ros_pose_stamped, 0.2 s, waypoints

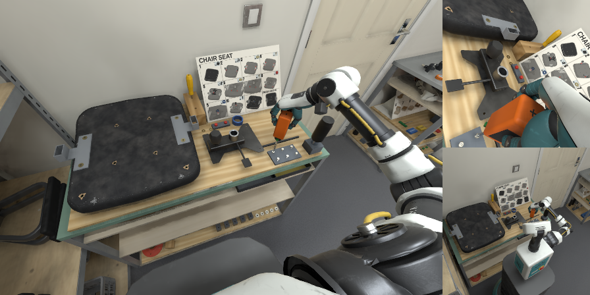R 458 -412 204, 1 -2 -100, 78 63 0, 36, tips 14 21 124, 25 71 125, 7 72 126, -10 44 56, -22 42 51. Base. Head -20 50. Camera 72 -32 677, 59 -22 -78, -34 -94 0
pose: {position: {x: 0.4583, y: -0.4118, z: 0.2035}, orientation: {x: 0.429, y: 0.903, z: -0.004, w: 0.009}}
gripper: {position: 0.0357}
thumb: {thumb_x: 0.0139, thumb_y: 0.0208, thumb_z: 0.1241}
index: {index_x: 0.0245, index_y: 0.0713, index_z: 0.1253}
middle: {middle_x: 0.0073, middle_y: 0.0718, middle_z: 0.1255}
ring: {ring_x: -0.0101, ring_y: 0.0435, ring_z: 0.0557}
little: {little_x: -0.0219, little_y: 0.0418, little_z: 0.0510}
base: {forward: 0.0000, left: 0.0000, turn_left: 0.000}
head: {pan: -0.348, tilt: 0.873}

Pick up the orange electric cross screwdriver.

pose: {position: {x: 0.4592, y: -0.4122, z: 0.2058}, orientation: {x: 0.429, y: 0.903, z: -0.004, w: 0.009}}
gripper: {position: 0.0207}
thumb: {thumb_x: 0.0173, thumb_y: 0.0539, thumb_z: 0.1132}
index: {index_x: 0.0221, index_y: 0.0538, index_z: 0.1204}
middle: {middle_x: 0.0061, middle_y: 0.0547, middle_z: 0.1196}
ring: {ring_x: -0.0102, ring_y: 0.0437, ring_z: 0.0555}
little: {little_x: -0.0213, little_y: 0.0410, little_z: 0.0516}
